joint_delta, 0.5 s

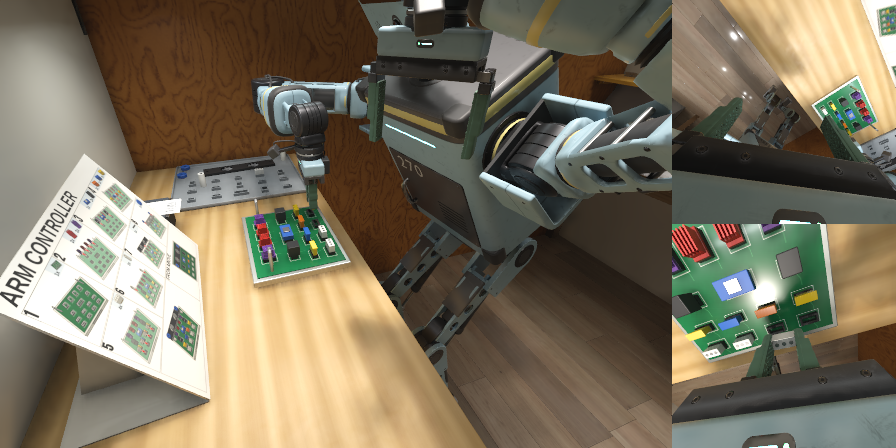R joints 122 40 -88 135 -88 92 -72, 352 -134 886, 0 -1 -100, -23 -97 1, 29. L joints 162 52 -84 114 -49 112 -78, 354 242 1160, 0 0 -100, 52 -86 0, 110. Torso joints 352. Base. Camera 630 556 1293, -38 -75 -54, -89 45 0

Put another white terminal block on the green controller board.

R480465471493459481477491 L502499501498501501500500 T499
